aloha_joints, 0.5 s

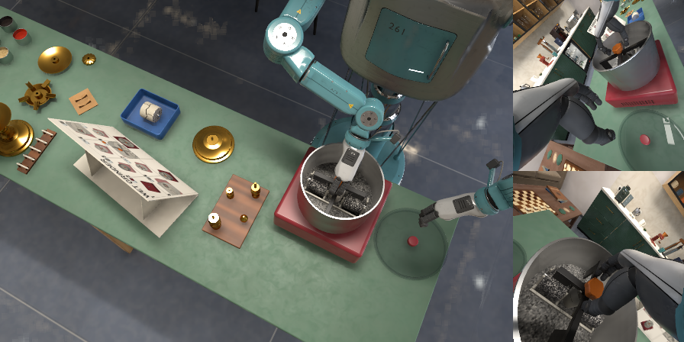R joints 79 12 -103 95 37 -78 97, 478 -2 251, 0 -1 -100, 100 -4 1, 56, tips 15 11 124, 21 82 125, 4 83 125. L joints 42 55 -43 100 78 -61 -24, 474 258 284, 0 0 -100, -60 80 0, 56, tips 15 -11 124, 21 -82 125, 4 -82 125. Torso joints 437. Base. Camera 987 14 1360, -35 -20 -92, -47 88 -2
[0.732, 0.957, -0.758, 1.740, 1.361, -1.066, -0.417, 0.58, 0.015, -0.011, 0.124, 0.021, -0.082, 0.125, 0.004, -0.082, 0.125, 1.383, 0.210, -1.800, 1.658, 0.644, -1.368, 1.693, 0.59, 0.015, 0.011, 0.124, 0.021, 0.082, 0.125, 0.004, 0.083, 0.125, 0.437, 0.000, 0.000, 0.000]

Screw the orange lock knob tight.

[0.731, 0.957, -0.759, 1.740, 1.361, -1.066, -0.417, 0.58, 0.015, -0.012, 0.124, 0.021, -0.082, 0.125, 0.004, -0.082, 0.125, 1.513, 0.373, -1.944, 1.671, 0.858, -0.705, 0.956, 0.59, 0.015, 0.010, 0.124, 0.021, 0.082, 0.125, 0.004, 0.083, 0.125, 0.437, 0.000, 0.000, 0.000]
